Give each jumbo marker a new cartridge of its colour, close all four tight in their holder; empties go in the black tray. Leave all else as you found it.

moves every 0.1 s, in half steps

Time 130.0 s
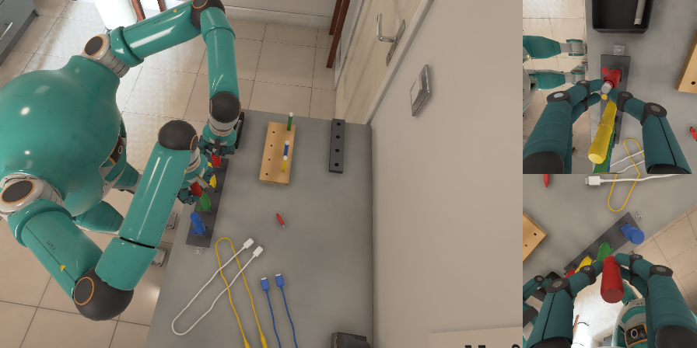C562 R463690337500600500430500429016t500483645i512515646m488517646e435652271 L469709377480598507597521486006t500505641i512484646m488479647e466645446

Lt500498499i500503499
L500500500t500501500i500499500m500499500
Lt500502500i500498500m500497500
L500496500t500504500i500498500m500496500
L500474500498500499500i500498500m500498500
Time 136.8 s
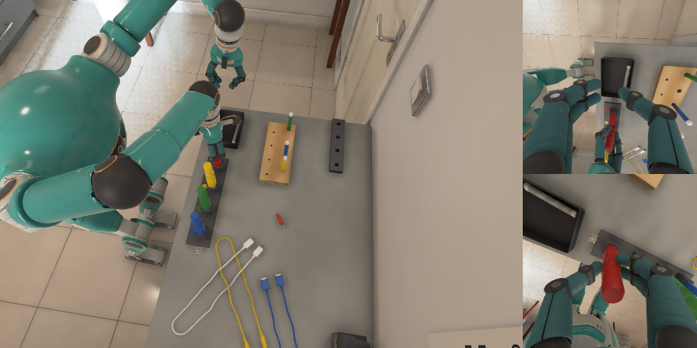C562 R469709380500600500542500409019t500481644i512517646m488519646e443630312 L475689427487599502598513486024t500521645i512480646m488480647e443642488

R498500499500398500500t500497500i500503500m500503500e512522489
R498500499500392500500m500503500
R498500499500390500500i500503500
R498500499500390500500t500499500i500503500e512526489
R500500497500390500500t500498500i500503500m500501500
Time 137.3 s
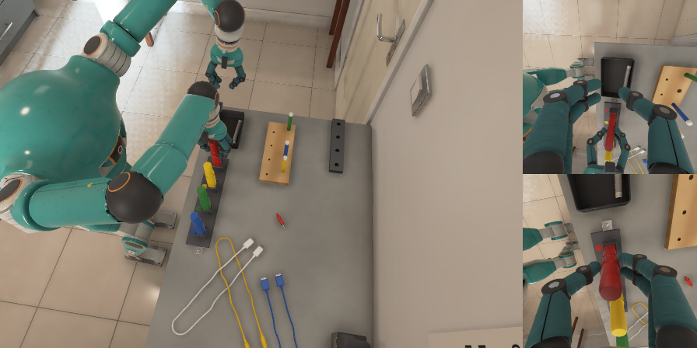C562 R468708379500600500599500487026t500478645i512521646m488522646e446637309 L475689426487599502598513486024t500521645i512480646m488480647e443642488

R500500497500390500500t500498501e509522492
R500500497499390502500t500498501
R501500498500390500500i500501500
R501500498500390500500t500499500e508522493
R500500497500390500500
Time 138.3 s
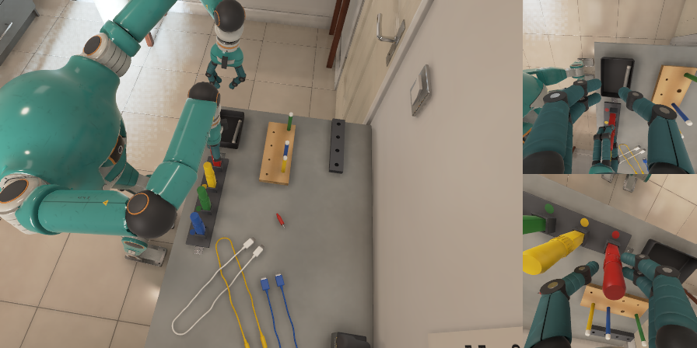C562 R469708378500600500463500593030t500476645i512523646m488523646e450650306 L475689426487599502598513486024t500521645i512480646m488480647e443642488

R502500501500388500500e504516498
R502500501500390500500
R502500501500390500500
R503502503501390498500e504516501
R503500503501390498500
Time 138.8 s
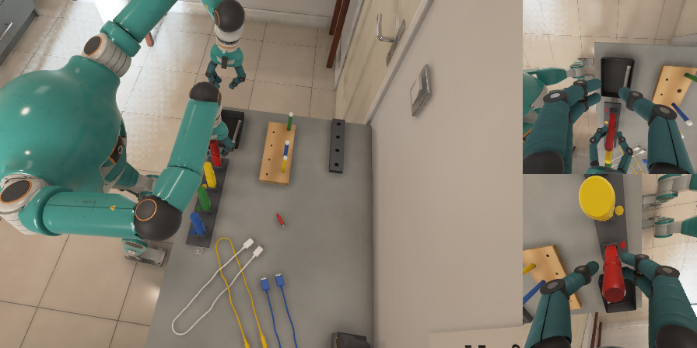C562 R469708379500600500401500514030t500476645i512523646m488523646e452655306 L475689426487599502598513486024t500521645i512480646m488480647e443642488

R500500503500390500500
R499502502500390500500e503510505
R497500503500390500500
R499500502500396500500
R500500503500436500500
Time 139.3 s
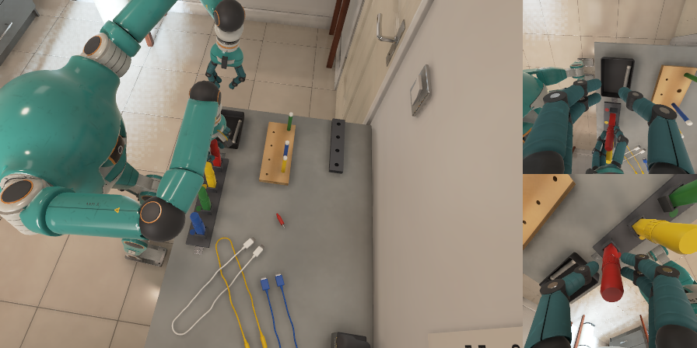C562 R469709379499600500436500423030t500476645i512523646m488523646e453659307 L475689426487599502598513486024t500521645i512480646m488480647e443642488

R502500501501478498500
R500500500
R498500499500500500500
Rt500504500i500496500m500496500
Rm500495500
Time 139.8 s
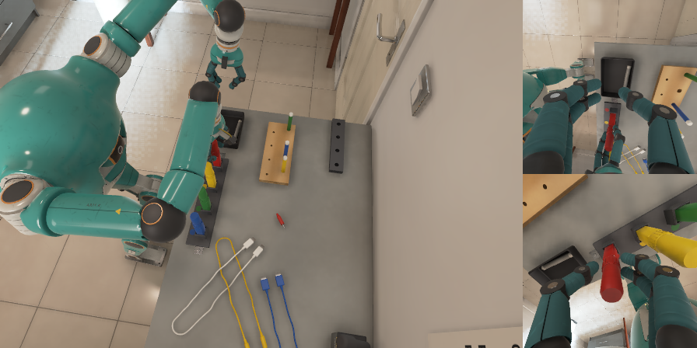C562 R469708380500600500444500417029t500476645i512523646m488522646e453659307 L475689426487599502598513486024t500521645i512480646m488480647e443642488

R500502500500504500500t500505500i500496500
R500502500500506500500t500505500i500496500m500495500
R500500500500514500500i500496500
R500500500500546500500t500510496i500493498m500492497e497486500
R501500498500578500500t500519491i500486494m500484493
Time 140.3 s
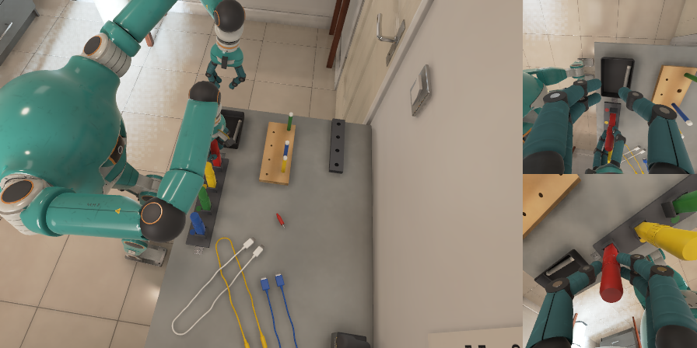C562 R469709380500600500436500423019t500481646i512517646m488518647e453658307 L475689426487599502598513486024t500521645i512480646m488480647e443642488

R500500497500596500500t500521489i500485493m500482492
R500500497500606500500t500516493i500489496m500485495
R500498497500610500500e495482496
R500498497500612500500t500519491i500487495m500482493
R500500497500610500500t500522489i500484493m500480491
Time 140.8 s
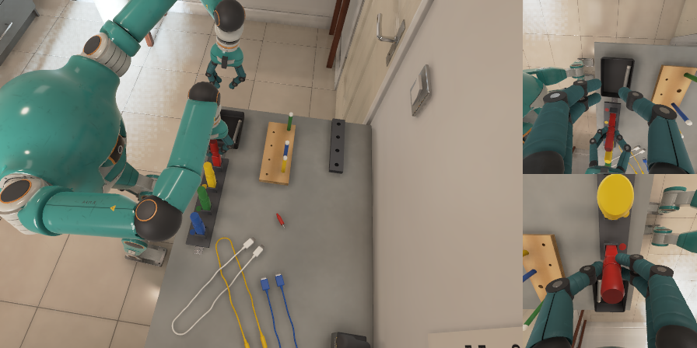C562 R469708379500600500402500518016t500484644i512516645m488518646e452654306 L475689426487599502598513486024t500521645i512480646m488480647e443642488

R498502499500610500500t500524488i500483493m500478490e496484502
R498500499500610500500t500523488
R498498499500610500500e494480501
R498498499500610500500
R498498499500610500500e493476502
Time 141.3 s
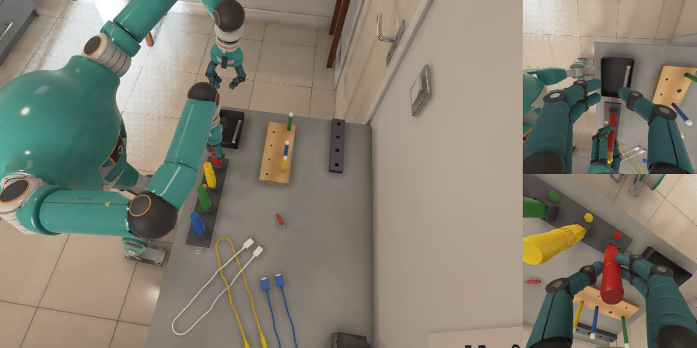C562 R469709379500600500466500594015t500484644i512515645m488517646e451650306 L475689426487599502598513486024t500521645i512480646m488480647e443642488

R500500500500610500500
R499500502500612500500t500524488e493480502
R499500502500612500500
R499500502500610500500e492476507
R497500503502610501500
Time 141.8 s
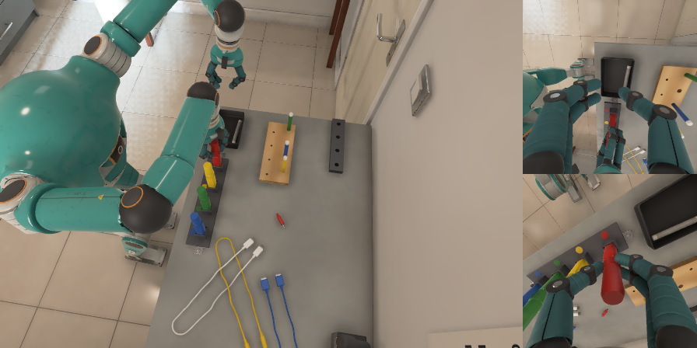C562 R468709379500600500556500583015t500484644i512515645m488517646e449644307 L475689426487599502598513486024t500521645i512480646m488480647e443642488

R499500502500610500500e489472507
R500500500500610500500t500521490i500486495m500480492
R500500503500610500500t500523488i500484493m500478490
R500500503500612500500e490476510
R500500503500612500500
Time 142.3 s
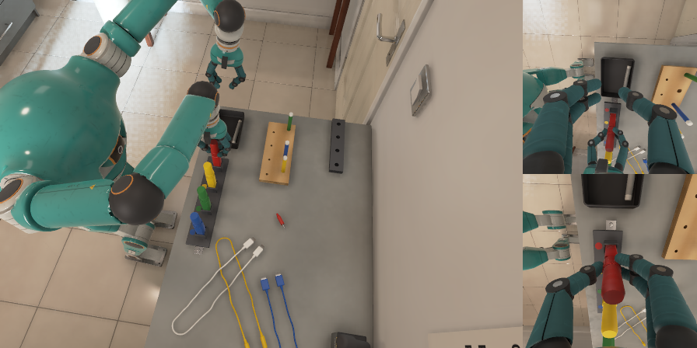C562 R468709380500600500599500483015t500484644i512515645m488517646e446638309 L475689426487599502598513486024t500521645i512480646m488480647e443642488

R502500501500610500500e487472510
R502500501500610500500
R502500501500610500500
R503500500500602500500e486474512
R501498498500564500500
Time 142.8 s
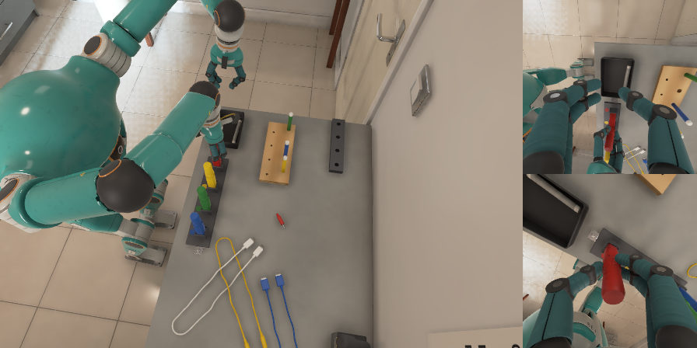C562 R469709380500600500537500407015t500484644i512515645m488517646e443631313 L475689426487599502598513486024t500521645i512480646m488480647e443642488

R500498500500522500500t500521489i500485494m500479490
R500500500500504500500t500516493i500490496m500484493
hold
Rm500483493
Rt500513495i500492497m500487495
R500500500500498500500t500504498i500497499m500495498
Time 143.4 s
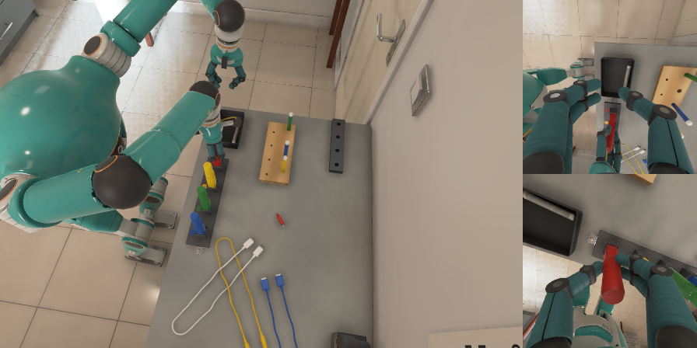C562 R469709380500600500528500404016t500483644i512515645m488517646e442630313 L475689426487599502598513486024t500521645i512480646m488480647e443642488

R500500500500488500500t500499500i500501500m500501500
R498500499500454500500t500498500i500502500m500502500
R498500499500418500500t500498500i500503500m500503500
R498500499500400500500t500498500i500503500m500503500e512522489
R498500499500394500500
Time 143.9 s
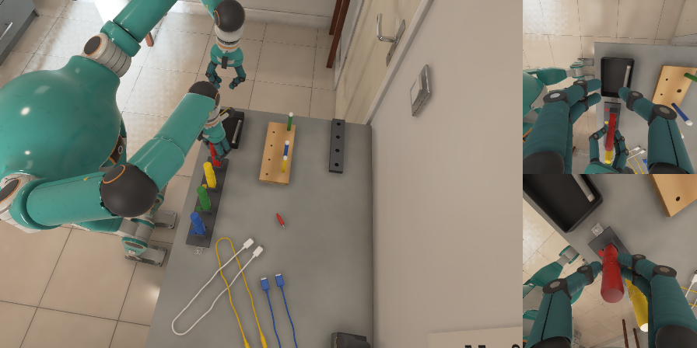C562 R468709380500600500579500439023t500480645i512519645m488521646e444634311 L475689426487599502598513486024t500521645i512480646m488480647e443642488

R497500500500390500500t500498500i500502500e512524489
R498500499500388500500t500497500i500503500m500501500
R501500498500390500500t500497501i500503501m500501500e510524490
R501502498500390500500m500501500
R500500497500390500500i500502501e509524492
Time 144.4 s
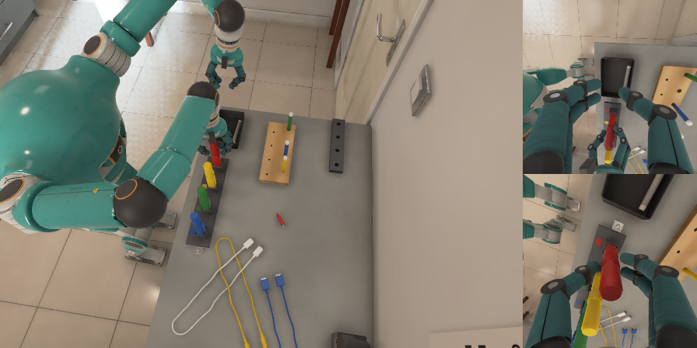C562 R468709379500600500593500538029t500476645i512522646m488523646e448641308 L475689427487599502598513486024t500521645i512480646m488480647e443642488

R500500497500390500500t500499500
R500500497500390500500e508522496
R500500497500390500500m500501500
R501500498500390500500e505516497
R501500498499390502500
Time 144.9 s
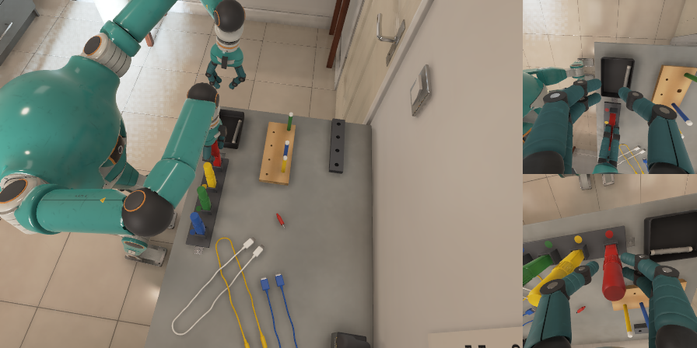C562 R468709379500600500514500599031t500475645i512523646m488524646e449647306 L475689426487599502598513486024t500521645i512480646m488480647e443642488

R503500500500388500500
R503502500500390500500e506518499
R502500501500390500500
R503498503500390500500
R503500503500390500500e506520502
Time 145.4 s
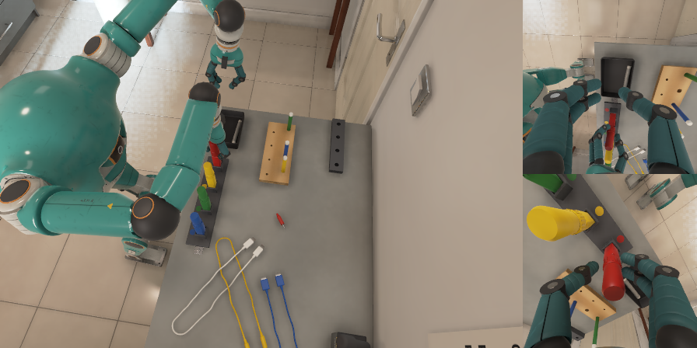C562 R469709379500600500421500562031t500475645i512523646m488524646e451653306 L475689426487599502598513486024t500521645i512480646m488480647e443642488

R502502501500390500500
R500500503500390500500e503512500
R500500503500390500500
R500500503501390498500
R499502502500390500500e503514500
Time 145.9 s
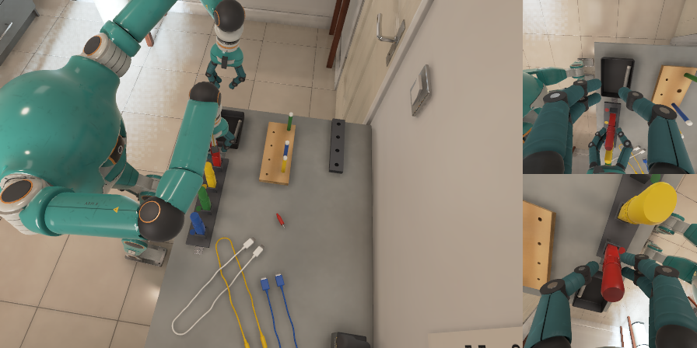C562 R469709379500600500407500463031t500475645i512523646m488524646e453657307 L475689427487599502598513486024t500521645i512480646m488480647e443642488

R499500502500390500500
R499498502500396500500
R499500502500436500500
R499500502500478500500
R500500500
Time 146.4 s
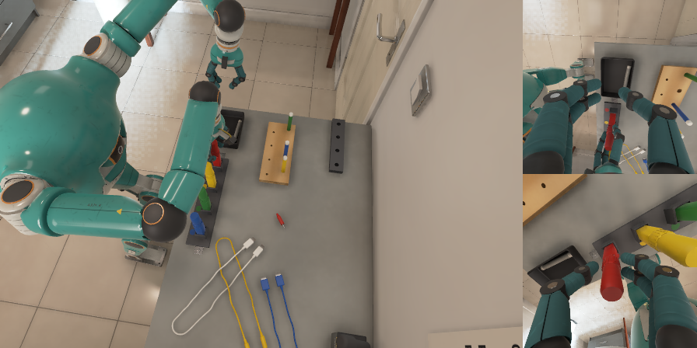C562 R469709380500600500444500417031t500475645i512523646m488524646e453660307 L475689426487599502598513486024t500521645i512480646m488480647e443642488

hold
Rt500504500i500496500m500497500
Ri500495500m500496500
R501500498500502500500t500504500m500496500
R501500498500506500500t500504500i500495500m500496500e499492502
R500500500500516500500t500504500m500496500e498492499
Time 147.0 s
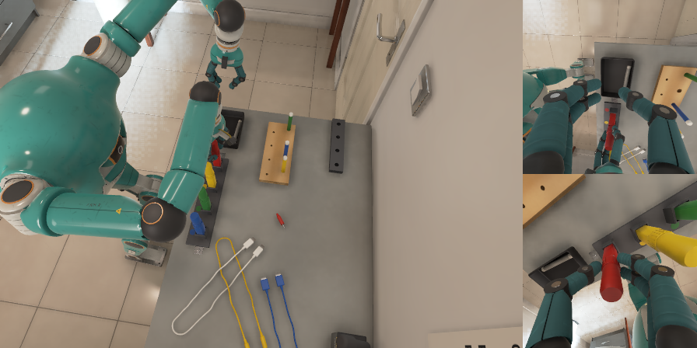C562 R469709379499600500442500418022t500480645i512518646m488520646e453659307 L475689426487599502598513486024t500521645i512480646m488480647e443642488

R502500501500546500500m500496500
R503502500500576500500t500511496i500492497m500492497
R501502498500596500500t500522489i500484493m500483493e497486500
R500500497498606499500t500525487i500481491m500480491
R500498497498610499500t500522489i500483493m500481492
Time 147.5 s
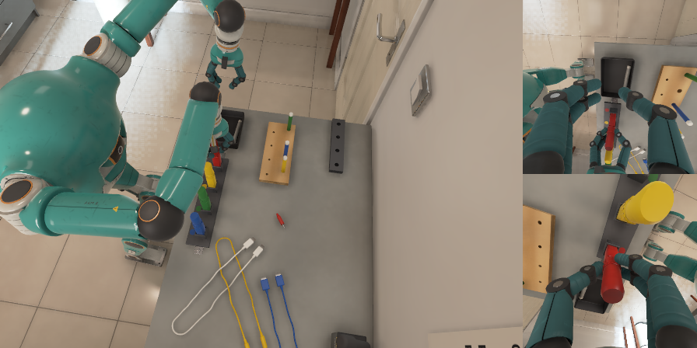C562 R469709379500600500401500486015t500484644i512514645m488518646e452657307 L475689426487599502598513486024t500521645i512480646m488480647e443642488

R500498497501610498500t500522489i500483493m500480492e495482496
R500500497501610498500t500523489
R500500497500612500500e495484496
R500500497500612500500
R498500499500610500500e494480501
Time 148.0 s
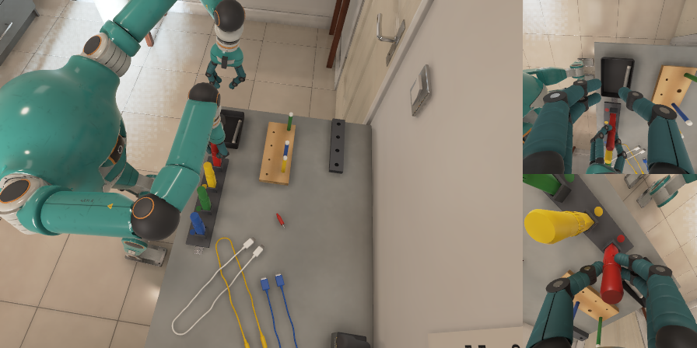C562 R469709379500600500439500579015t500484644i512514645m488518646e451653306 L475689427487599502598513486024t500521645i512480646m488480647e443642488

R498500499500610500500
R498500499500610500500e493478499
R497500500500610500500
R497500500500610500500
R499500502500612500500e493478505
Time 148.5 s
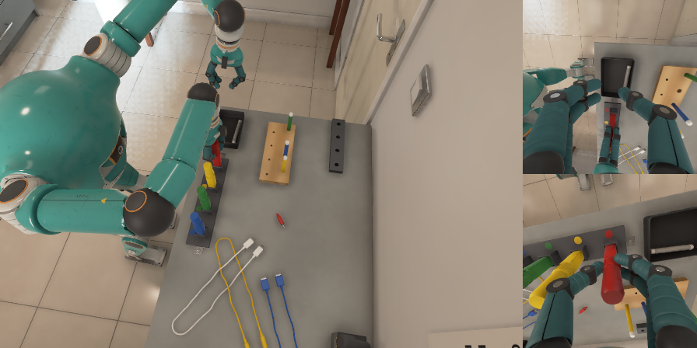C562 R468709379500600500537500593015t500484644i512514645m488518646e450647306 L475689426487599502598513486024t500521645i512480646m488480647e443642488

R499500502500610500500
R499500502500610500500e492476507
R499500502500610500500
R500500503500610500500e491476508
R500500503500612500500
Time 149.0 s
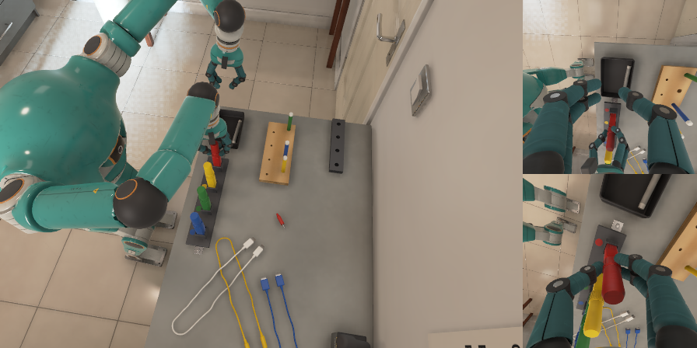C562 R468709379500600500599500514015t500484644i512514645m488518646e448641308 L475689426487599502598513486024t500521645i512480646m488480647e443642488

R500500503500610500500e490474510
R500500503500610500500
R502500501500610500500
R503500500500610500500t500522490i500484494e487474510
R502500501500612500500
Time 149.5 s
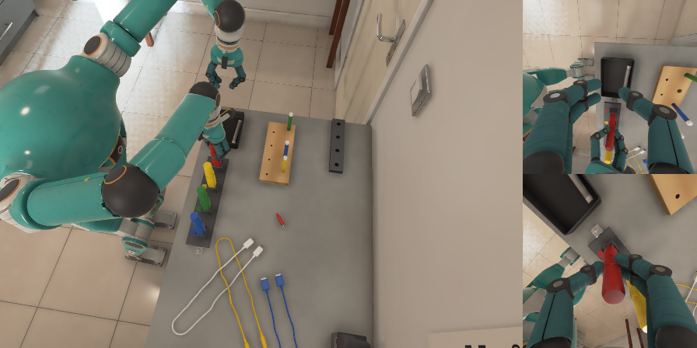C562 R469709380500600500562500422015t500484644i512514645m488518646e445634311 L475689426487599502598513486024t500521645i512480646m488480647e443642488

R502498501500604500500
R500498500500564500500e490480510
R500498500500522500500
Rt500520490i500486494m500481492
Rt500520491i500486495m500482493
Rt500515494i500490496m500486495
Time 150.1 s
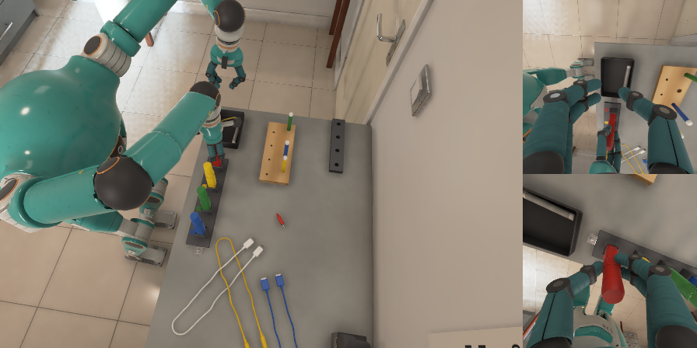C562 R469709380500600500528500404015t500484644i512514646m488518646e443630313 L475689426487599502598513486024t500521645i512480646m488480647e443642488

R501500498500498500500t500505498i500496499m500495499
R501500498500490500500t500499500i500501500m500501500
R498500499500454500500t500498500i500502500m500502500
R497502500500418500500t500498500i500503500m500503500
R498502499500404500500t500497500i500504500m500504500e512524489
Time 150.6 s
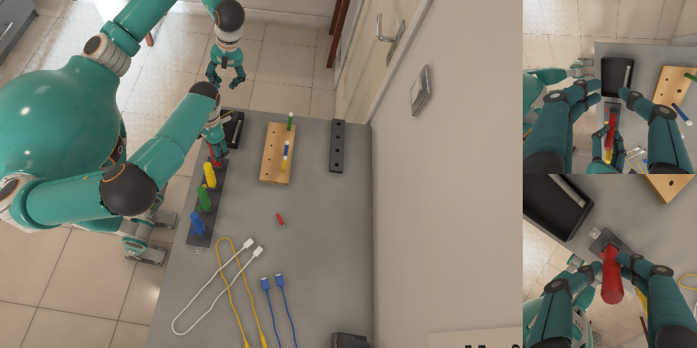C562 R469709380500600500558500418021t500481645i512517646m488520646e444633311 L475689426487599502598513486024t500521645i512480646m488480647e443642488

R500502497500400500500t500497500
R498500499500398500500i500504500m500501500e509520489
R498500499500400500500t500498500i500503500
R498498499500400500500t500498500i500503500
R500500497500398500500m500501500e509522492
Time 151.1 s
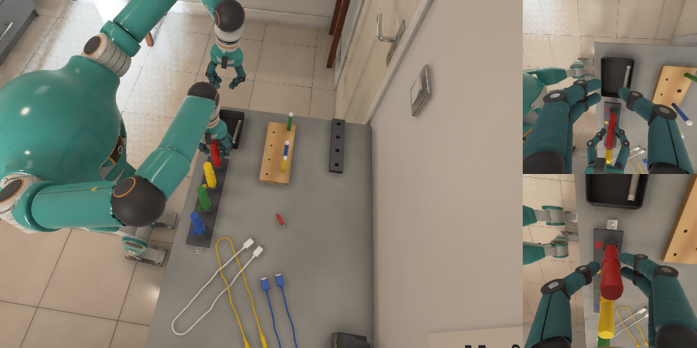C562 R468709379500600500600500509029t500477645i512522646m488523646e447640309 L475689426487599502598513486024t500521645i512480646m488480647e443642488

R500502497500398500500
R498502499500398500500t500499500
R501500498500400500500i500501500e507518495
R501500498500400500500
R501500498500400500500
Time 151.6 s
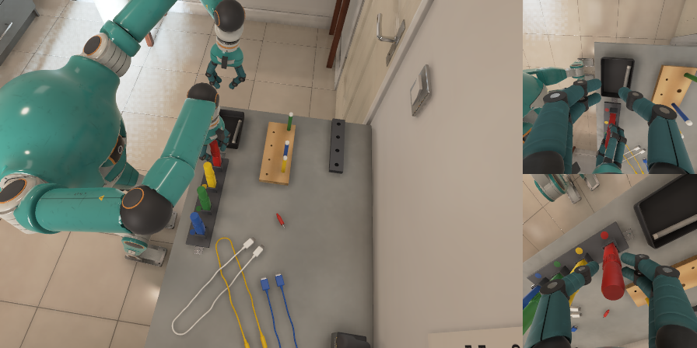C562 R468709379500600500550500587031t500476645i512523646m488524647e449645307 L475689427487599502598513486024t500521645i512480646m488480647e443642488

R501500498500398500500e505518494
R503500500500398500500
R503500500500398500500
R502500501500400500500e504514498
R502500501500400500500
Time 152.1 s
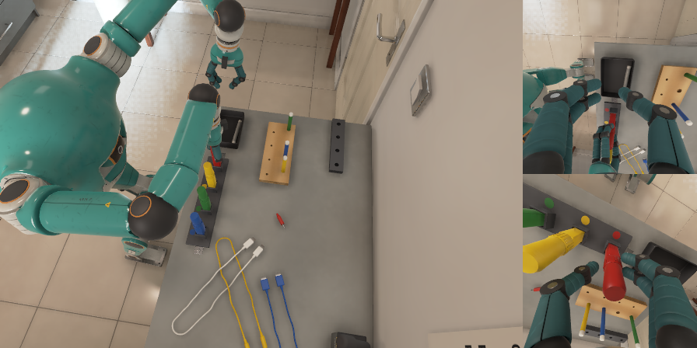C562 R469709379500600500457500591031t500476645i512524646m488524647e451651306 L475689426487599502598513486024t500521645i512480646m488480647e443642488

R502500501498398499500
R502500501500398500500e505514504
R502500501500398500500
R502500501500398500500
R502500501500400500500e503512500
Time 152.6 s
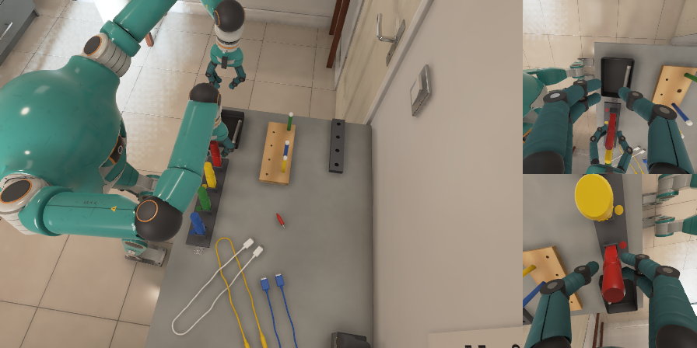C562 R469709379500600500401500517031t500476645i512524646m488524647e452655306 L475689426487599502598513486024t500521645i512480646m488480647e443642488

R502500501500406500500
R502500501498440499500
hold
hold
hold
Rt500508500i500492500m500495500
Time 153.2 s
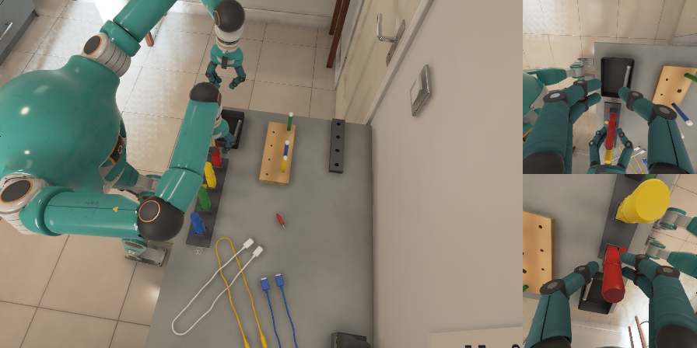C562 R470709379500600500402500481031t500476645i512524646m488524647e452657307 L475689426487599502598513486024t500521645i512480646m488480647e443642488

R499500502500502500500t500509500i500490500
R499500502500506500500t500504500i500496500m500495500
R498500499500516500500t500504500i500496500m500498500
R498500499500546500500t500511496i500492497m500491497
R500500497500576500500t500523489i500483493m500482493e495484496
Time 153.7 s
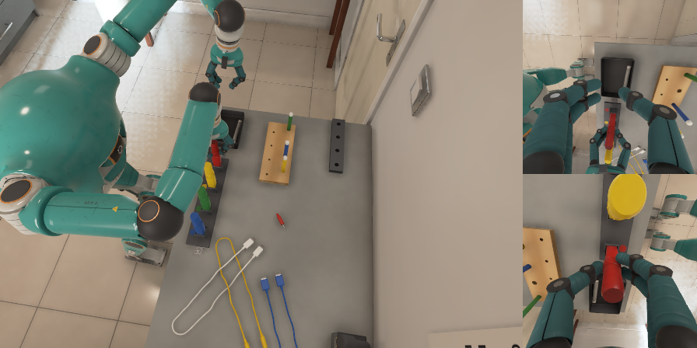C562 R469709379500600500400500507017t500483645i512516646m488520647e452656307 L475689426487599502598513486024t500521645i512480646m488480647e443642488

R500500497500592500500t500530482i500477488m500474488
R498500499500600500500t500528484i500478490
R498500499500602500500t500527485i500480491m500475489
R498500499500602500500t500521490i500484494m500479492e494480498
R498500499501602498500i500485494
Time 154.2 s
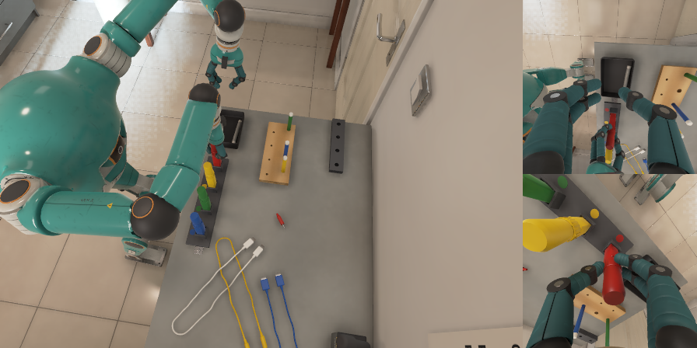C562 R469710378500600500447500584015t500485644i512514645m488519646e451652306 L475689426487599502598513486024t500521645i512480646m488480647e443642488

R498500499500602500500t500520490m500480492
R498500499500602500500i500485494e494482501
R500500500500602500500
R499498502500602500500
R499498502500604500500e493478505
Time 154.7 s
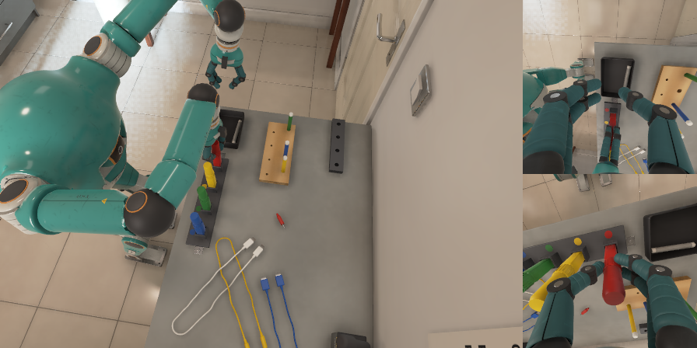C562 R468710379500600500539500592015t500485644i512514645m488519646e450648306 L475689427487599502598513486024t500521645i512480646m488480647e443642488

R499500502500602500500
R499498502500598500500
R500498500500576500500e495484506
R500498500500550500500
R500500500500538500500
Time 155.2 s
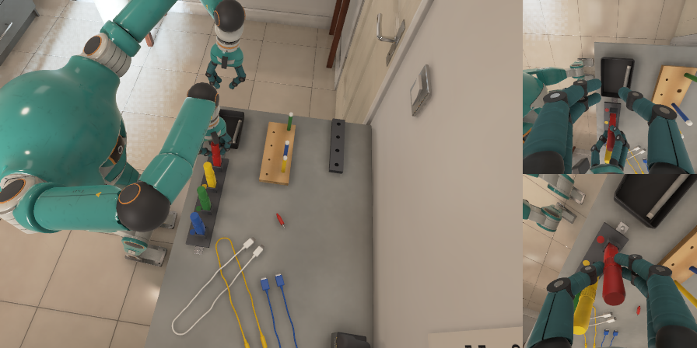C562 R468709379500600500590500545015t500485644i512514645m488520646e448643307 L475689427487599502598513486024t500521645i512480646m488480647e443642488

R500500500500536500500t500522489m500478491
R500500500500536500500t500525487i500482493m500476490e495486503
R500500500500536500500t500528484i500480491m500473488
R500500500500536500500t500529484i500479491m500472488
R500500500500534500500i500480491
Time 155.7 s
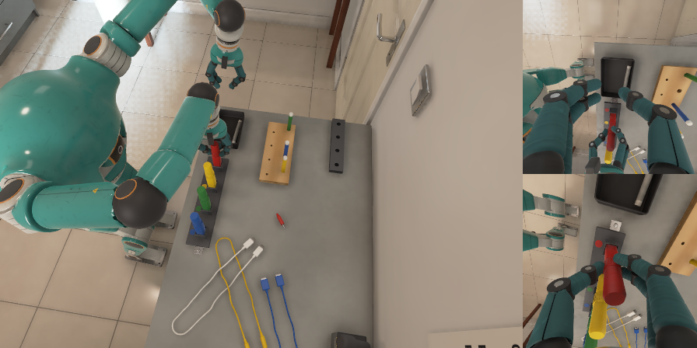C562 R468709379500600500599500512014t500485644i512513645m488520646e447641308 L475689427487599502598513486024t500521645i512480646m488480647e443642488

R498500499500526500500m500472487
R498500499500518500500
R500500497500514500500
R500500497499512502500
R500500497499512502500t500527485i500482492
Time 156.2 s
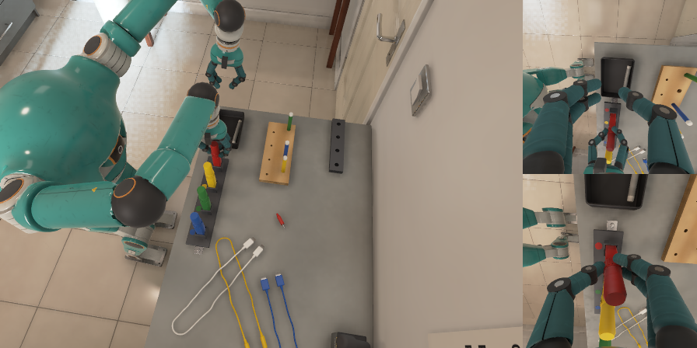C562 R468709380500600500600500497014t500485644i512512645m488520646e447640308 L475689427487599502598513486024t500521645i512480646m488480647e443642488

R500500497500512500500
R500500497500514500500
R500500497497514500500
R500500497497512500500
R500500497500512500500
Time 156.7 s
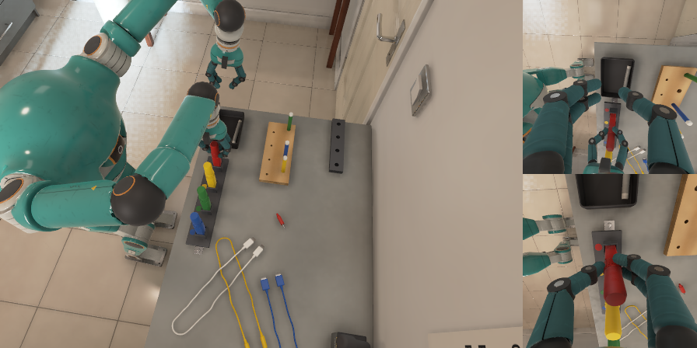C562 R468709380500600500599500486013t500485644i512512645m488520646e447639309 L475689427487599502598513486024t500521645i512480646m488480647e443642488

R500500497500514500500
R500500500500498500500
Ri500484492
hold
R500500497
hold
Rt500521490i500487495m500478491
Rt500507498i500496499m500492498
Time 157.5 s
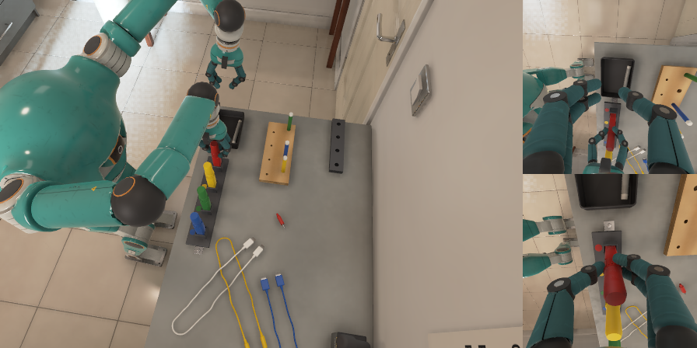C562 R468709380500600501599500486014t500485644i512512645m488520646e447640309 L475689427487599502598513486024t500521645i512480646m488480647e443642488

Rt500499500i500501500m500501500
Rt500498500i500502500m500502500
Rt500497500i500503500m500503500
Rt500497500i500505500m500503500
Rt500493500i500511501m500505500
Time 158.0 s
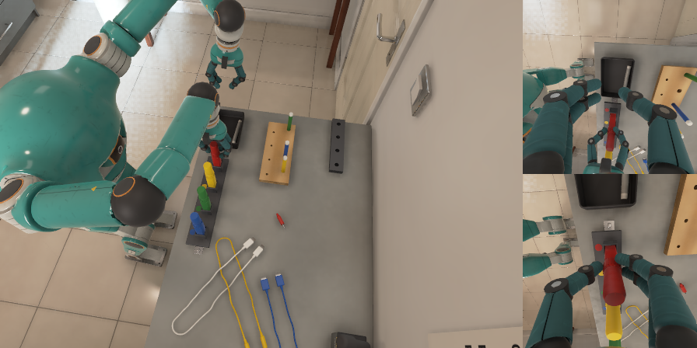C562 R468709380500600500599500486021t500481645i512515645m488524647e447640308 L475689427487599502598513486024t500521645i512480646m488480647e443642488

Ri500512501m500502500
Rm500499500
Rt500498501i500503501m500498500
R499496502
R499478502500506500500i500498500
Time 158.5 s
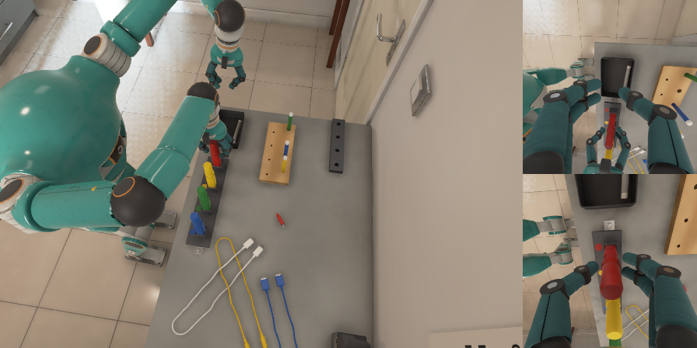C562 R468709380500600500599500485033t500475646i512526647m488524647e447640308 L475689426487599502598513486024t500521645i512480646m488480647e443642488

R500454503500512500500
R502430501500518500500
R501416498499522502500e480458509
R499428494499530502500e478460502
R497450487500536500500e479468494
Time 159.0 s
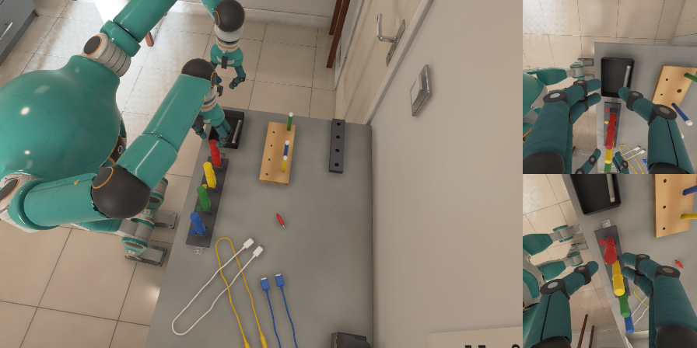C562 R468691379500600500593500464033t500475646i512524647m488524647e442631309 L475689427487599502598513486024t500521645i512480646m488480647e443642488

R496474473500550500500
R496492461500562500500
R497506456500568500500e489496463
R497510456499568502500e493504461
R495512455499568502500e490502461
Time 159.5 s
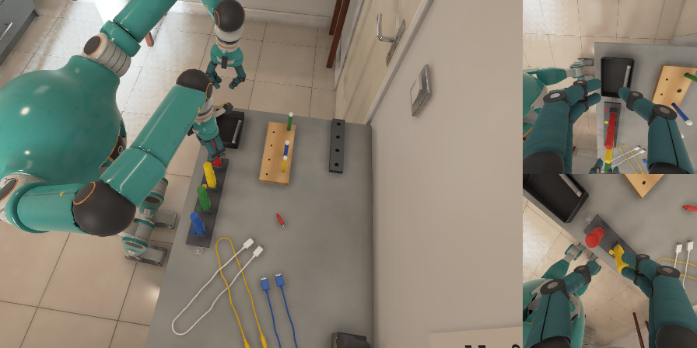C562 R467690368499600500557500418033t500475646i512524647m488524647e439628300 L475689426487599502598513486024t500521645i512480646m488480647e443642488

R495512458498568499500e483494463
R495510465498556499500e484492472
R496508476500540500500e488494480
R497504487500522500500e493496489
R499502494e497498497
